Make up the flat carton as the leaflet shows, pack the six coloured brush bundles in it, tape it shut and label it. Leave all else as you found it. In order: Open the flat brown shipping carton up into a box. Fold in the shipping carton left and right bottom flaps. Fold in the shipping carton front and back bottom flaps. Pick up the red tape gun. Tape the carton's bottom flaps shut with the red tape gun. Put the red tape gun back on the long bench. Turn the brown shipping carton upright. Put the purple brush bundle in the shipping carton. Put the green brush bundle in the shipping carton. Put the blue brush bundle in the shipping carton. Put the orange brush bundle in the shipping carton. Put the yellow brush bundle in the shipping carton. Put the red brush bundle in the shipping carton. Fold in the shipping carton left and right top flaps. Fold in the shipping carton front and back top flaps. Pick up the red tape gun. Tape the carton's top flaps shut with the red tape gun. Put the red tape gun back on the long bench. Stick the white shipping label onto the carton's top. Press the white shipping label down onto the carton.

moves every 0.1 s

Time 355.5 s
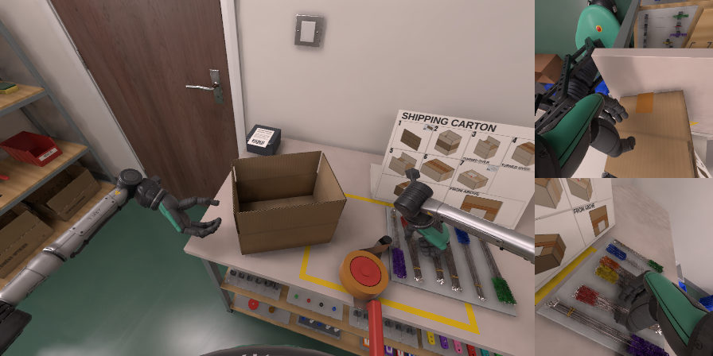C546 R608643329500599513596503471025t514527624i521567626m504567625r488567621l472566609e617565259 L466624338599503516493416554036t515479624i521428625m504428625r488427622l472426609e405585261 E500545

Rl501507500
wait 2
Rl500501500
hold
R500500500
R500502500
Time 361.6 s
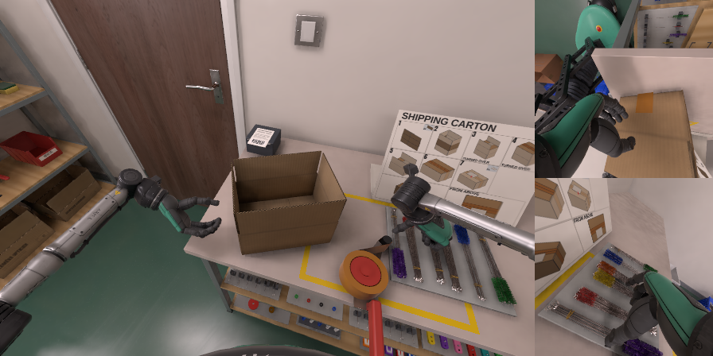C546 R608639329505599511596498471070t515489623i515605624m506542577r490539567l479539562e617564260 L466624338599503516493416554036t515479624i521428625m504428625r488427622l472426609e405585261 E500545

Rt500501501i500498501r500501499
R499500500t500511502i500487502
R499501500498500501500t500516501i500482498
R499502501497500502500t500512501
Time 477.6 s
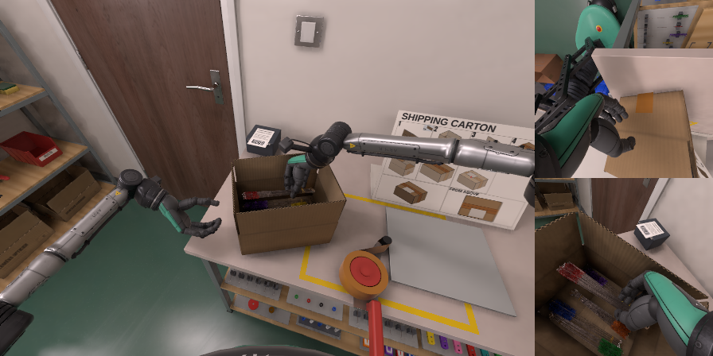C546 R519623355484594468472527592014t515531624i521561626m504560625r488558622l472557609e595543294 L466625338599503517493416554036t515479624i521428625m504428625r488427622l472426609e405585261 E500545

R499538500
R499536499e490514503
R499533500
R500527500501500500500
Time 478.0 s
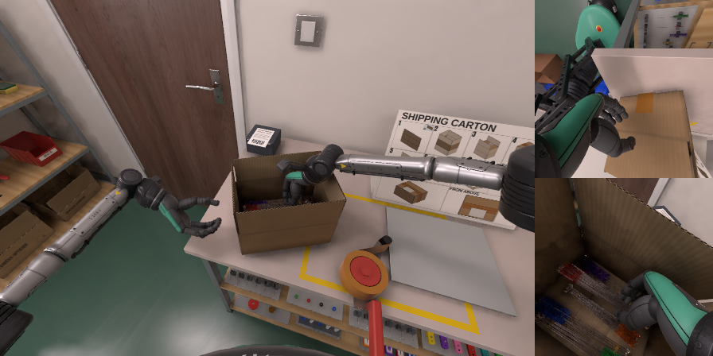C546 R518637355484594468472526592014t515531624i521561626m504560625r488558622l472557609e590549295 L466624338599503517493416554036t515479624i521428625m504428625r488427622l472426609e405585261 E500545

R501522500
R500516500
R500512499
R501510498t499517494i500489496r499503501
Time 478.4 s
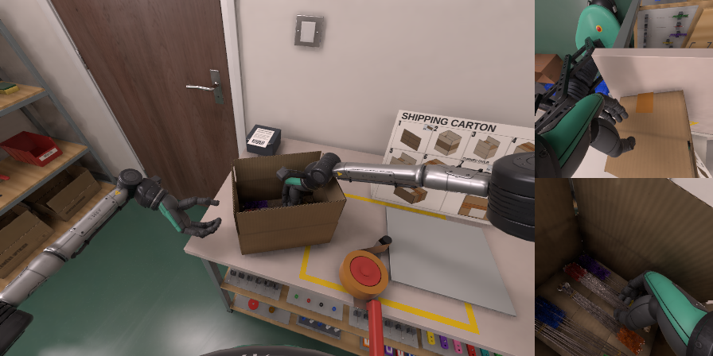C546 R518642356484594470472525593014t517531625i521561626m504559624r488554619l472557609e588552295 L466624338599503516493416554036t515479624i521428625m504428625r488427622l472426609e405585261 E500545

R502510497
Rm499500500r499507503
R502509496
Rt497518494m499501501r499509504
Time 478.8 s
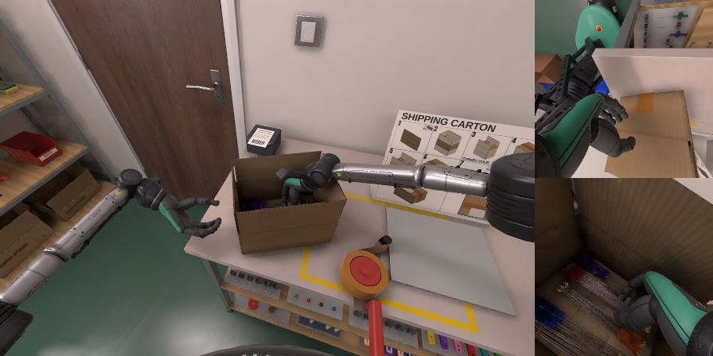C546 R518642356485594471472524593014t517530624i521561625m504558624r488554618l472557609e588553296 L466624338599503516493416554036t515479624i521428625m504428625r488427622l472426609e405585261 E500545

hold
R502508496
R502504497499501499500
R501500498500502498500
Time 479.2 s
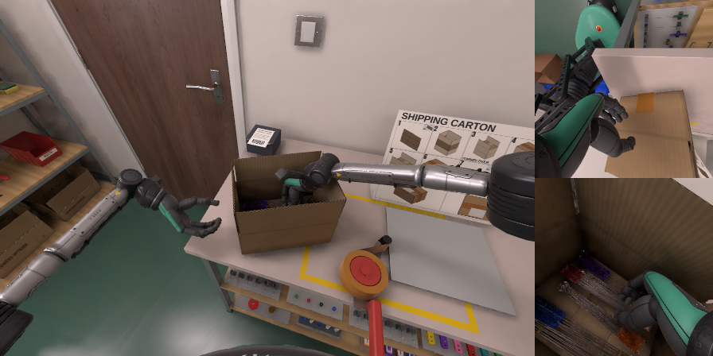C546 R518642355486595471473525593014t515530624i521560625m503559624r488556619l472557609e588552296 L466624338599503516493416554036t515479624i521428625m504428625r488427622l472426609e405585261 E500545

R500499498500502497500
R499499498500502496500t499519494
R497500495500502495500
R497500493500502495500t501518494m501497499r500502501
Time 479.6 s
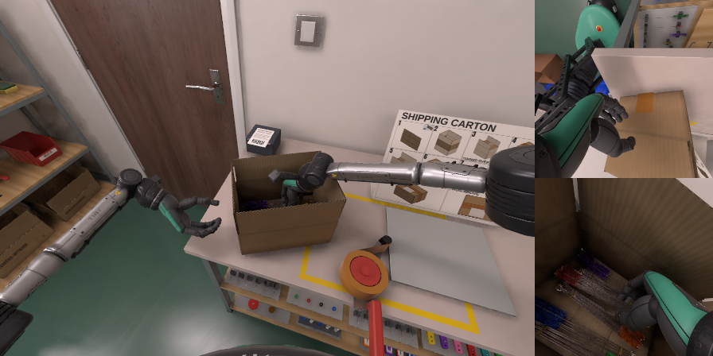C546 R517641354491596472478525594014t514532624i521561625m503561625r487561621l472558609e587551296 L466624338599503516493416554036t515479624i521428625m504428625r488427622l472426609e405585261 E500545

R498501494
R500501497500501499500
hold
R500500499
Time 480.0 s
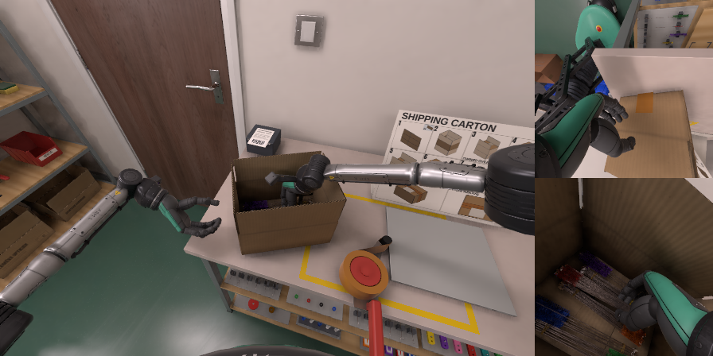C546 R517642353493596472479526594014t514532624i521561625m504561625r488560621l472558609e587550296 L466624338599503516493416554036t515479624i521428625m504428625r488427622l472426609e405585261 E500545

hold
Rt501512497i500492498m500497500l500499500
Rt500503499i500498499m500499500r500500501
Rt500499500i500501500m500501500r500501500l500501500
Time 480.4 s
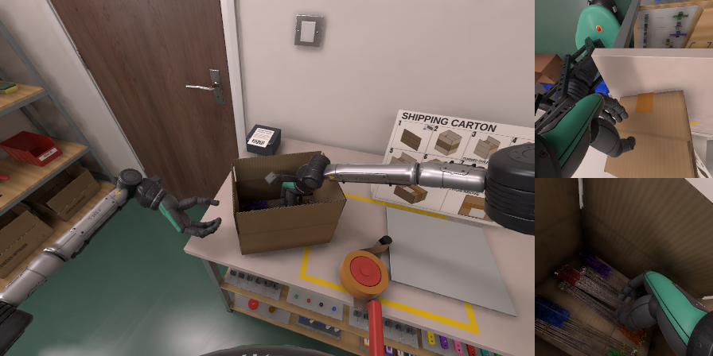C546 R517642353493596472479526594016t515530624i521562626m504561626r488560622l472557610e587550296 L466624338599503516493416554036t515479624i521428625m504428625r488427622l472426609e405585261 E500545

Rt500499500i500501500m500502500r500502500l500502500
Rt500499500i500502500m500503500r500503500l500503500
Rt500498500i500502500m500503500r500504500l500503500
Rt500497500i500503500m500503500r500505500l500503500
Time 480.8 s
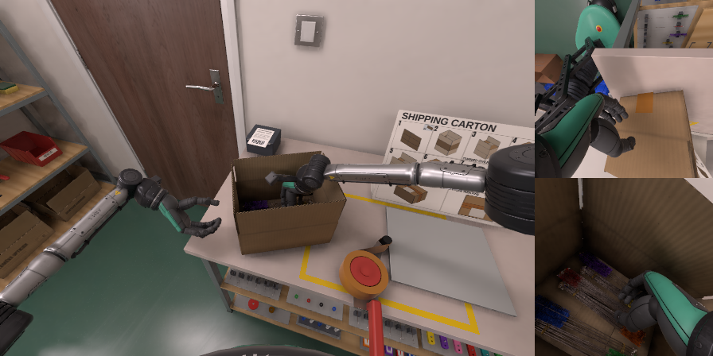C546 R517642353493596472479526594020t514529624i521564626m504564626r488563621l473561610e587550296 L466624338599503516493416554036t515479624i521428625m504428625r488427622l472426609e405585261 E500545

Rt500498500i500502500
Rr500504501
hold
Rm500501500
hold
Rr500503501
hold
Rr499503501
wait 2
R500496501r500504501
R500491501
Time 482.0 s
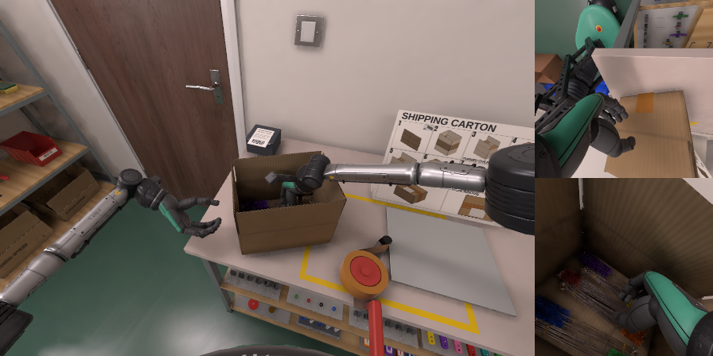C546 R517641353493596472479526594024t514527624i521566626m504566626r487566621l473562610e587550296 L466624338599503516493416554036t515479624i521428625m504428625r488427622l472426609e405585261 E500545

R500485501m500501500r500502501l500501500
R500482499r500499500l500507500
R500476499l500506500
R499472499
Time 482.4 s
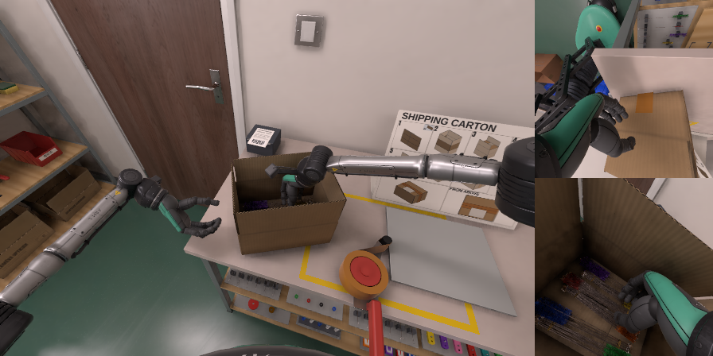C546 R517634353493596472479526594024t514527624i521566626m504567626r487567622l473568610e589547296 L466624338599503516493416554036t515479624i521428625m504428625r488427622l472426609e405585261 E500545

R499466499
R499462499
R500458499
R500457499
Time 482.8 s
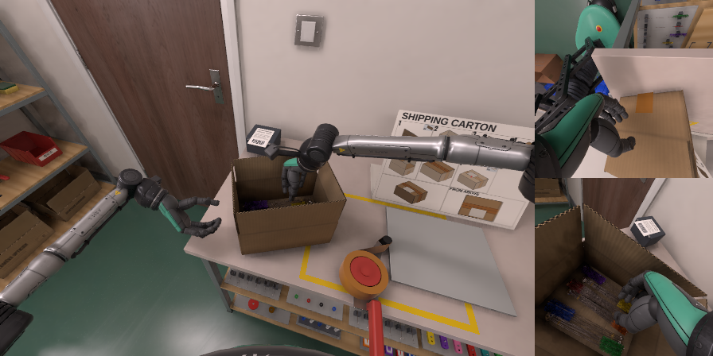C546 R517618352493596473479525594024t514527624i521566626m504567626r487567622l473569610e593540295 L466624338599503516493416554036t515479624i521428625m504428625r488427622l472426609e405585261 E500545

R500456499e506478498
R500457498
R500456499
R501459499
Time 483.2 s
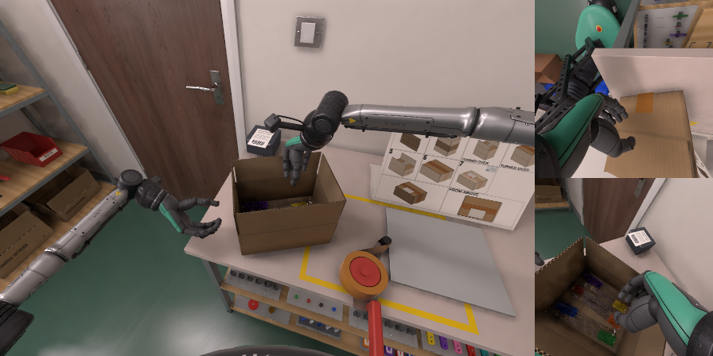C546 R517601352492596473479525594024t514527624i521566626m504567626r487567622l473569610e595532294 L466625338599503516493416554036t515479624i521428625m504428625r488427622l472426609e406585261 E500545

R501472500
hold
hold
hold
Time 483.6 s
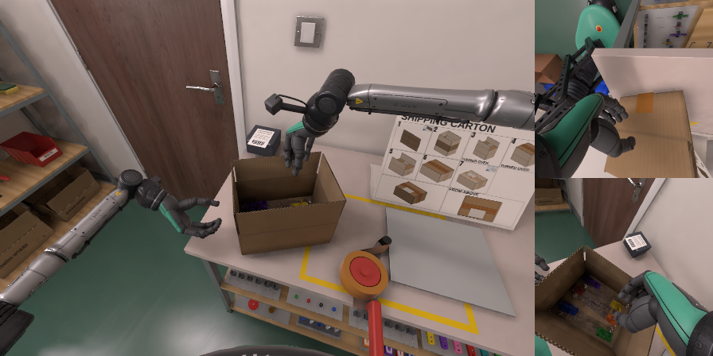C546 R517594352493596472479526594024t514527624i521566626m504567626r487567622l473569610e596529294 L466625338599503516493416554036t515479624i521428625m504428625r488427622l472426609e405585261 E500545

R505494501498507501500t501495500i500505500m500505500r500505500l500505500 L500498500501501502500t500506500i500494500m500494500r500495500l500494500
R511489501497513502500t501490500i500511500m500510500r500511500l500511500 L499497500502501504500t500511500i500488500m500489500r500489500l501490500
R515486501497517503500t500485500i500516500m500515500r500515500l500514500 L499496500503501505500t500516500i500484500m500484500r500485500l501484499
R516488501496517504500t500482500i500518500m500517500r500517500l500517499 L499496500503501505500t500518500i500483500m500483500r500483500l500484497
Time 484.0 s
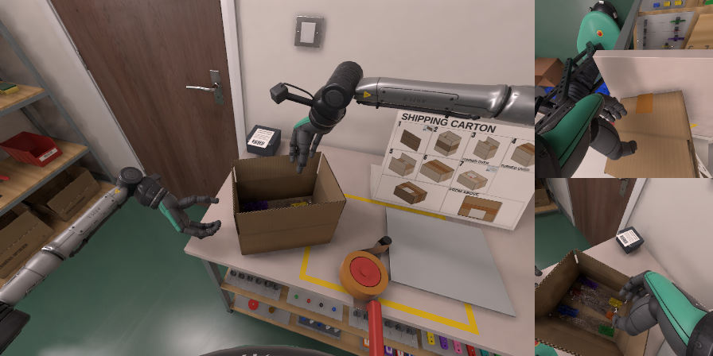C546 R521590352486595471493528596043t515518624i521576626m504576626r487577622l473579610e599528292 L465624338599507515498415552056t515489625i521417625m504417625r488417622l473415609e404584261 E500545

R516490502496517504500t500481500i500518500m500518500r500517500l500517497 L499496501503501506500t500517500i500484500m500484500r500485500l500486496
R516493503496517503500t500482500i500517500m500517500r500516500l500515495 L498496501504501506500r500489500
R517495503497517503500r500512499 L498496501504501506500
R518497503497517503500 L499497501503502506500
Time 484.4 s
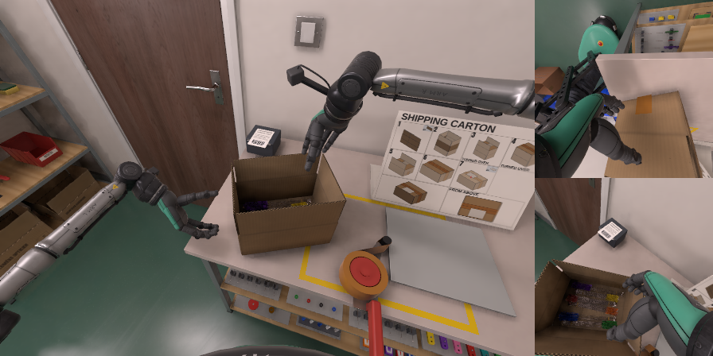C546 R527587353473592471515533593086t515496625i522598626m504597626r487597622l473596607e602527289 L464623338598515515506412548089t515505625i521401625m504402625r488401622l472401605e402583260 E500545

R520499503496517503500 L500496501504502507500
R521501505496517503500 L499496501505502508500l500499500
R523502506496517503500 L498497501505502509500
R524502506496517503500 L498497502505502509500
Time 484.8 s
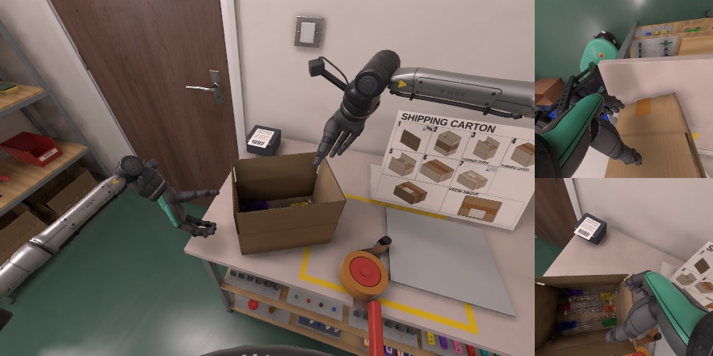C546 R535587356462589474535540585089t515495624i522599626m504598626r487600621l473596607e606528287 L464622339596525513517411542089t515506625i521401625m504401625r488401622l472401605e400581261 E500545

R525503508497517504500e508499493 L499497502505502508500
R525505508497517504500 L499496501505502508500
R526506508496517503500 L498497501504502509500
R526505507496517503500 L498496502505502509500
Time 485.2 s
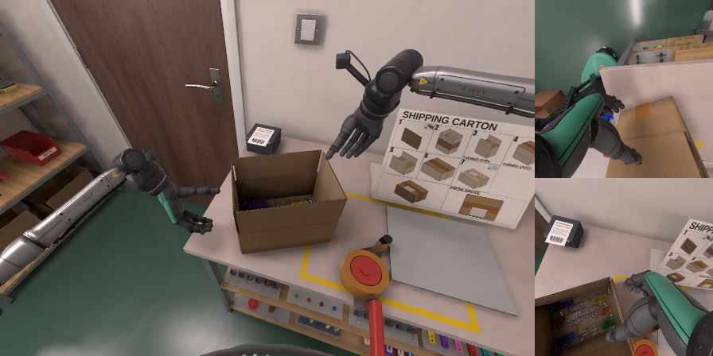C546 R545587359452586480553546571089t515495624i522599626m504598626r487600621l473596607e609527283 L463620339593536512530411535089t515506625i521401625m504401625r488401622l473402606e398578262 E500545

R525507505497517503500 L498497502505502508500
R523507503497517503500 L499496502505502508500
R519507500497516503500 L500496502505502509500
R517509499496517503500 L500496502505502510500
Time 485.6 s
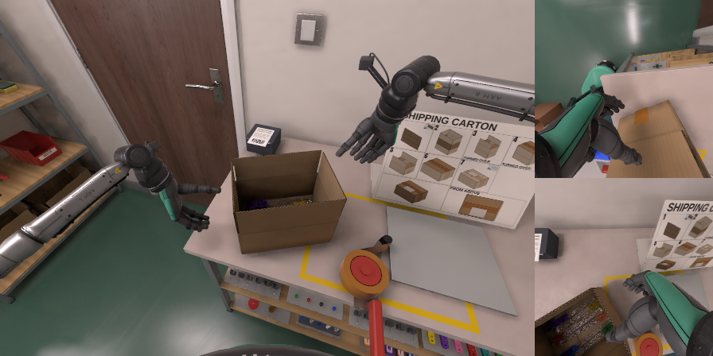C546 R555590361444582489566552554089t515495624i522599626m504598626r487600621l473596607e612529281 L463619340588546513542413528089t515506625i521401625m504401625r488401622l473402606e398576263 E500545

R516512497496516503500 L500495502507502512500
R515516495497516503500 L500494503508503514500
R513521493497516503500 L501492503508503515500
R511524492497516503500 L501491503508503515500
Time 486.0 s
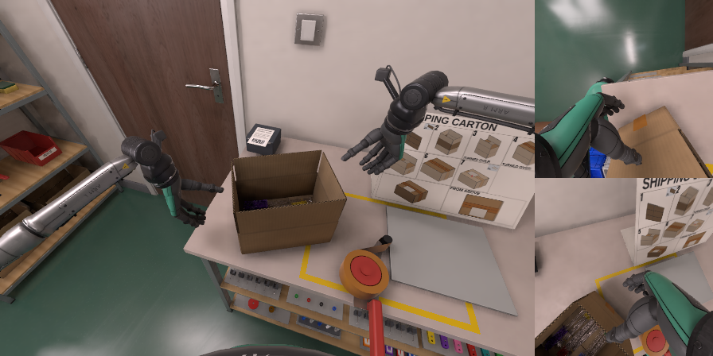C546 R561597359439579499574557535089t515495624i522599626m504598626r487600621l473596607e614531278 L462617342578561515558421517089t515506625i521401625m504401625r488401622l473402606e397574265 E500545

R508524493497513503500 L502492503508503514500
R504523496498509502500 L502494503507503512500
R500522498499505501500 L502495502506502510500
R497522499 L502496502505502509500
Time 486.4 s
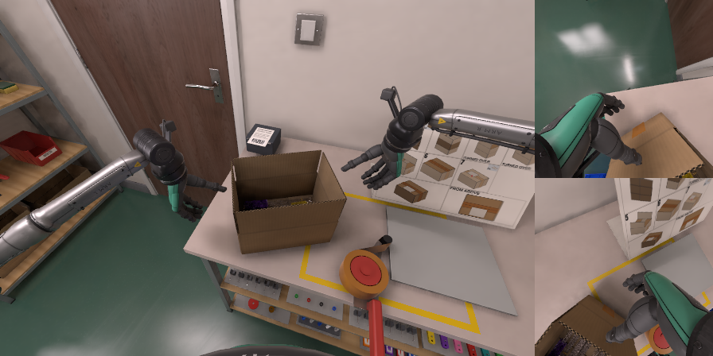C546 R563607358437577505576561522089t515495624i522599626m504598626r487600621l473596607e615535277 L462615343567572519572431507089t515506625i521401625m504401625r488401622l473402606e398573268 E500545

R494522499e495504505 L503497501505502509500
R493519499 L504497501505502508500e505501504
R495511499
R498506499
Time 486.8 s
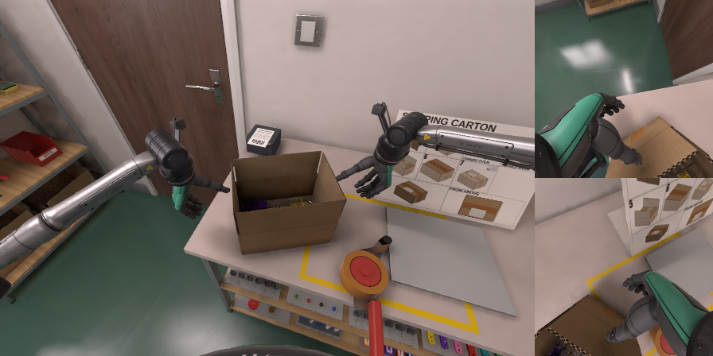C546 R560615357437577505576561522089t515495624i521599626m504598626r487600621l473596607e613537279 L463615343559577522579439501089t515506625i521401625m504401625r488401622l473402606e400573270 E500545

hold
hold
R494496498500501499500 L507497500500500501500
R488494497500501498500 L514495500500500502500
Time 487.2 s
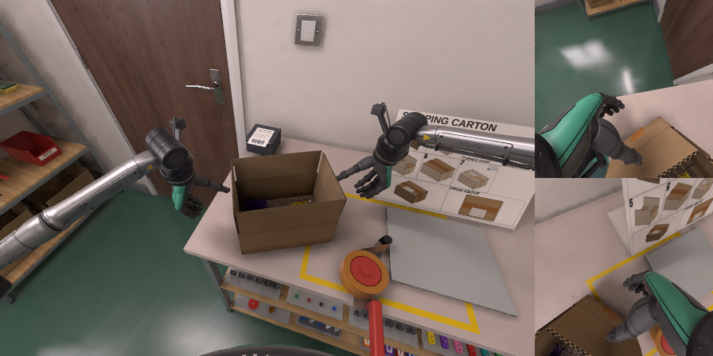C546 R560615357437578506577560522089t515495624i521599626m504598626r487600621l473596607e613537279 L464614344559578522579439501089t515506625i521401625m504401625r488401622l473402606e400573271 E500545

R484495497500500498500 L518496501500500503500
R484498497500500497500 L518499502499499503500
R482500497501501496500 L519501502499499503500
R481502497501501496500t500497499e490497511 L520503502500499504500t500502499
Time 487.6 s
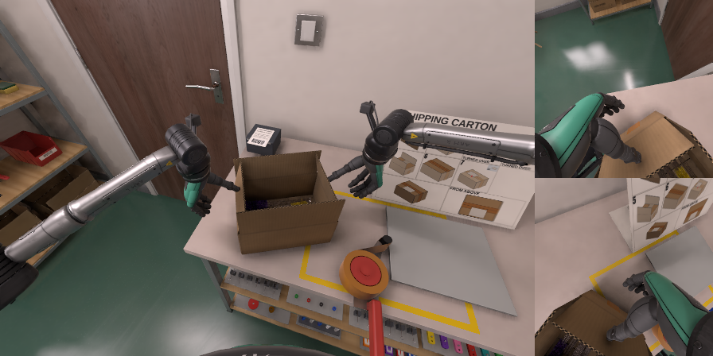C546 R553613356441580507580557521086t514498625i522599626m504598626r487600621l473596607e611536282 L471613344556580522582443502086t515503625i521401625m504401625r488401622l473402606e406574276 E500545

R481505497501501495500t501495499 L520505502500500505500t500503499e517499514
R482507497500501494500 L519507502499499506500t500505498e516494517
R483509497500501494500t501493499 L516509501499499506500e514491517
R485512497501501494500 L515512501499499507500t500507498e514491517
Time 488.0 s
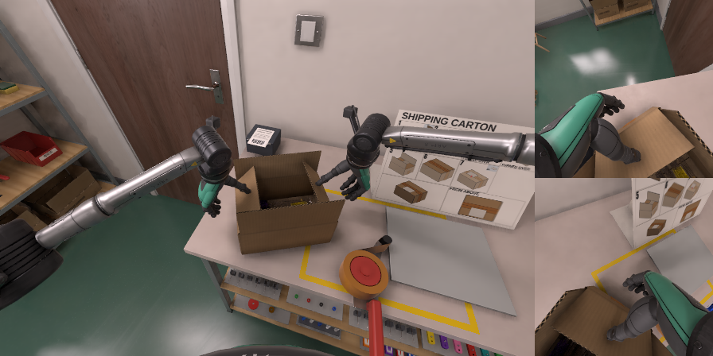C546 R547616355447584508584551521086t515497625i522599626m504598626r487600621l473596607e606536286 L478616345549584522586449503085t515502624i521401625m504401625r488401622l473402606e412573282 E500545

R487513497501501492500t501493499 L514514501499499508500t500507499e516491517
R489515497501501491500t501495499 L513515501498499508500t500507499e518492516
R492516498501501491500 L509516501498498509500
R494517498501502491500t500498499 L504517500499498509500t500502500e516495511
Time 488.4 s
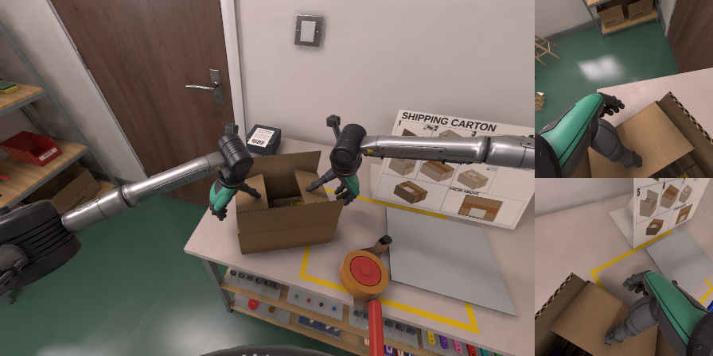C546 R543621354456589511589541520092t516491624i521599626m504598626r487600621l473596607e600537291 L482622346539590521591459506092t515509623i521401625m504401625r488401622l473402606e418570288 E500545

R496518498501502491500t500500499 L502517500499499509500e513493510
R498519499501501491500 L500516500498499509500t501499501
R501518499501501491500t499503500 L498516499498498509500t500497501
R503517499501502491500t499504501 L497516498499498508500t501496501e512498506
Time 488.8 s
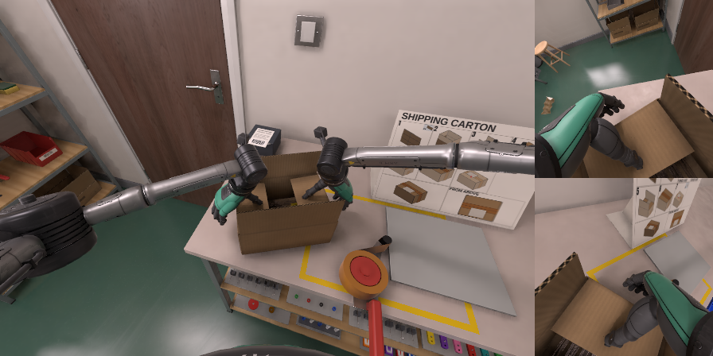C546 R543628354467594513593530519093t516490623i521599626m504598626r487600621l473596606e594540295 L482629345528594520595470508094t515511623i521401625m504401625r488401622l473402606e424568291 E500545

R506514500501502491500t498504501 L495514498499499508500t500495501
R508512501501502492500t498505501 L494511499499499508500t500494501e508496506
R506508501t498506502 L495507499499499506500t500493501
R504504500500500497500t499507502 L497503500t500492501
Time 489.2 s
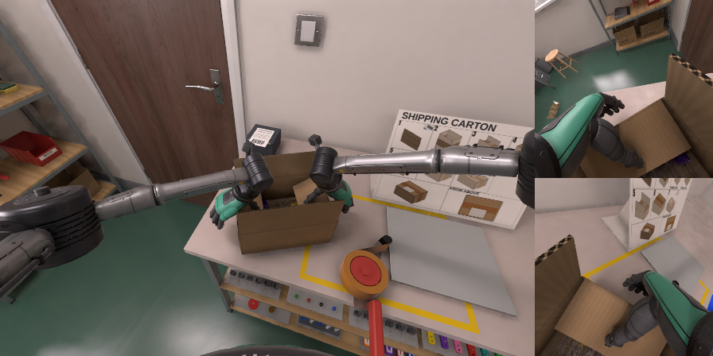C546 R545632354476596515596521517093t515490623i521599626m504598626r487600621l473596606e591542296 L479633344519596520597479510093t516510623i521401625m504401625r488401622l473402606e427567293 E500545

Rt499508502 Lt499492502
Rt499509502 Lt500491502
R502502500t499509502 Lt500491502
R504503500500501498500t499510502 L496502500500499501500t500490502
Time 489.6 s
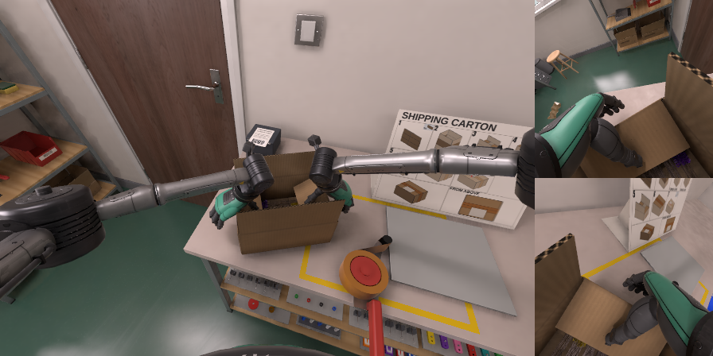C546 R545632354477596515596521518092t515492624i521599626m504598626r487600621l473596606e591542296 L479633345518596519597480510092t515508624i521401625m504401625r488401622l473402606e427567293 E500545

R507505500500501497500 L494504499500499503500e500495502
R509505500501501496500t499510502 L492505499499499504500t500490502
R509505501501501496500 L492503499499500504500e500494503
R509505500500501496500 L491503499499499504500t500491502
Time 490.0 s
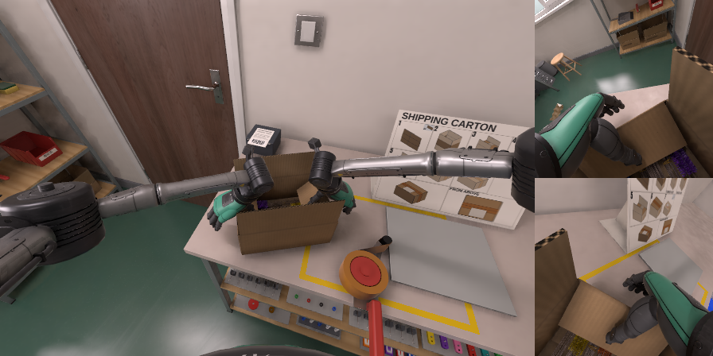C546 R547634354481597516597516517090t515494624i521599626m504598626r487600621l473596606e590543297 L477635344514597519598484511089t515506624i521401625m504401625r488401622l473402606e427565294 E500545

R509504500500501496500t500509501l499503499 L491503499500499503500
R507502500
L497501499500500501500t500492501
hold
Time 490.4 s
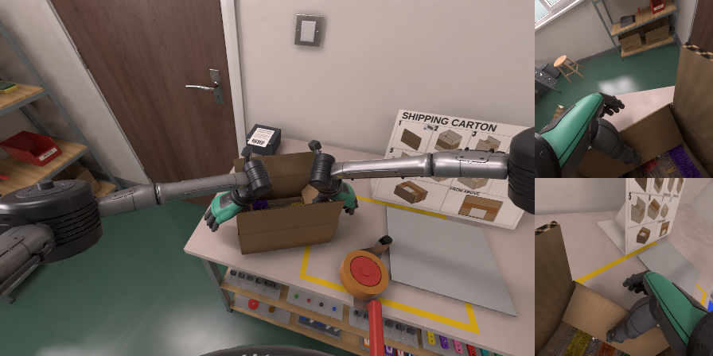C546 R549635354484597516598513516088t515496624i521599626m504598626r487600621l472599605e589543297 L475636344511598519598487512089t515505625i521401625m504401625r488401622l473402606e427565294 E500545

hold
Lt500492501
Rt500506501
R502499500 L498499500
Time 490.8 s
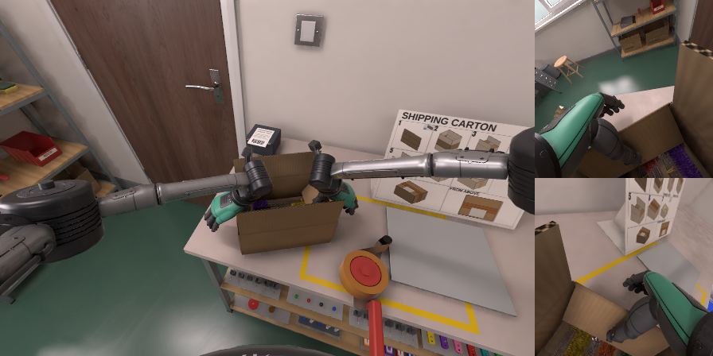C546 R549635354484597516598513516088t515496624i521599626m504598626r487600621l472599605e589543297 L475636344511598519598487512088t515505624i521401625m504401625r488401622l473402606e427565294 E500545

R497497500500499502500 L503497501500500497500
R492495500499499506500 L508493501501501494500t500493501
R490491500499499508500t500505501 L511490502501501492500
R490489500499499508500t500504501 L510488502501501491500t500496501
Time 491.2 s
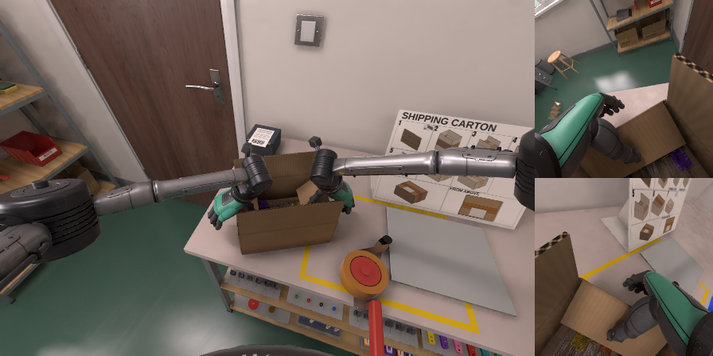C546 R545633354476596515596521518086t514497625i521599626m504598626r487600621l472599605e591542296 L479633344519596519597479511086t515502625i521401625m504401625r488401622l473402606e426564294 E500545

R492486500499498509500 L509486502501502490500
R494485500498498510500t501502501 L507483502502502490500t500498501
R497483501498498510500t501501500 L504481502502502490500
R500480501499498509500t501500500 L501480501501501491500t501500500
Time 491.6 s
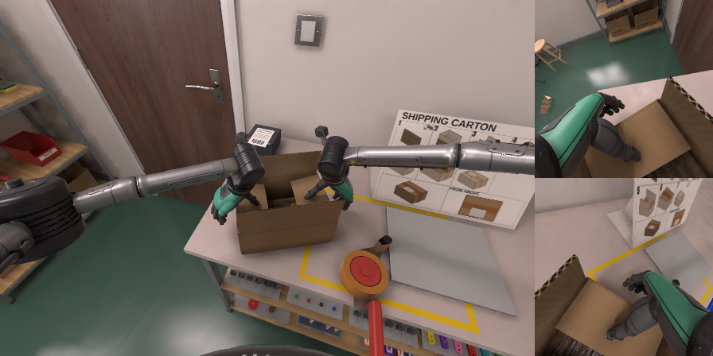C546 R543626354463592512592534519085t515498625i521599626m504598626r487600621l472599605e595540294 L482626345532592521594465507085t515501626i521401625m504401625r488401622l473402606e421563293 E500545

R501476501499496508500 L499477500501498492500t500501499
R500471500499492506500t500497500 L499472499501494493500t500503499
R498463500499488504500t500497499 L502463498500489494500t500504499
R496457499500485502500t500497499 L504456496500485496500
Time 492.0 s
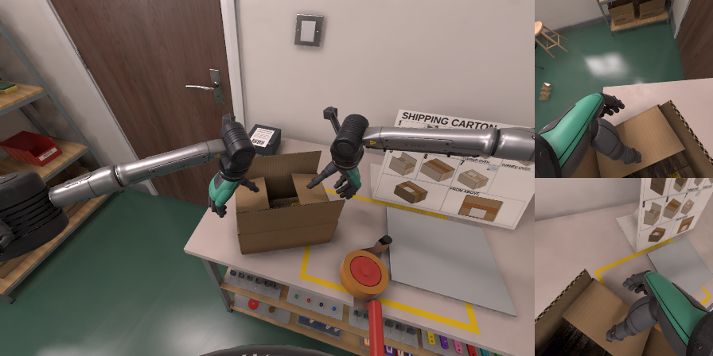C546 R542613354455589506586541531087t515496625i521599626m504598626r487600621l472599605e602535290 L482613345538589526588457517087t515504625i521401625m504401625r488401622l473402606e416560292 E500545

R497468499500488501500 L503468497500489498500e501487506
L502487499t500501500
L500499500t500501500
hold
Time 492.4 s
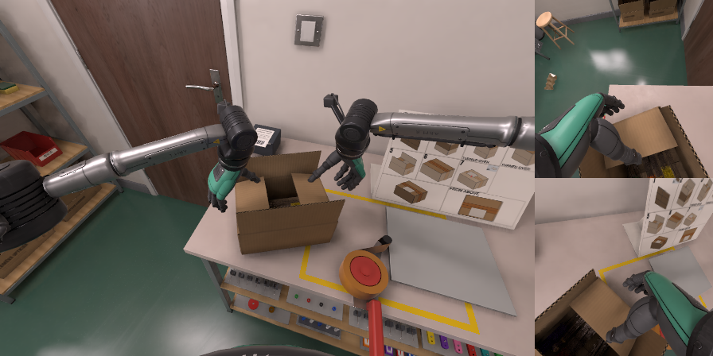C546 R541607354454589502583542537089t515495624i521599626m504598626r487600621l472599605e604532288 L483607344537588529587456523089t515505624i521401625m504401625r488401622l473402606e416556294 E500545

hold
hold
R502509500500503500500 L499509501500503500500
R503518501500506500500 L498518502500506501500
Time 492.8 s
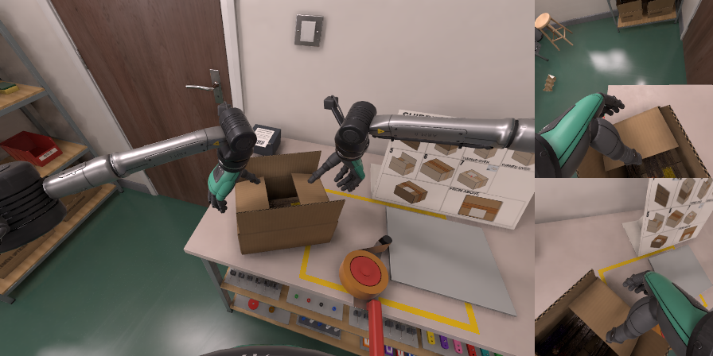C546 R542610354454589503584542535089t515495624i521599626m504598626r487600621l472599605e604532289 L482609345538588528587456521089t515505624i521401625m504401625r488401622l473402606e416557294 E500545

R503523501500508499500 L497523503500507502500
R502522500500508499500 L498521503500507502500
R501521500500508499500 L498521502500508502500
R501519500500508499500e493505505 L498520501500508501500
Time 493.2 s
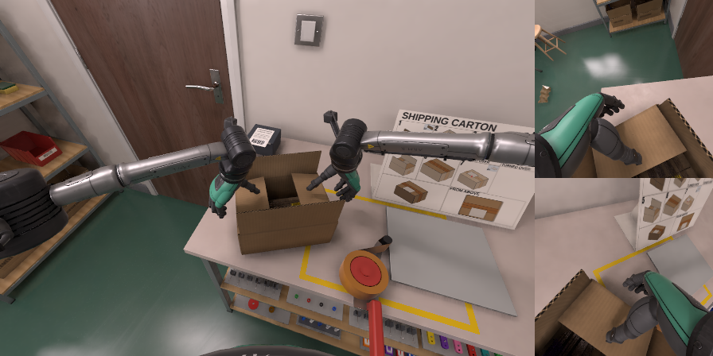C546 R543619354456590508588541525089t515495624i521599626m504598626r487600621l472599605e601536290 L482618345538589523590459511089t515505624i521401625m504401625r488401622l473402606e416559292 E500545

R500518499501506498500 L499519500500506503500
R500518498501505496500 L500518499500504504500
R499518498501504494500 L501517499499502506500
R499517499501503492500 L501516499499499508500
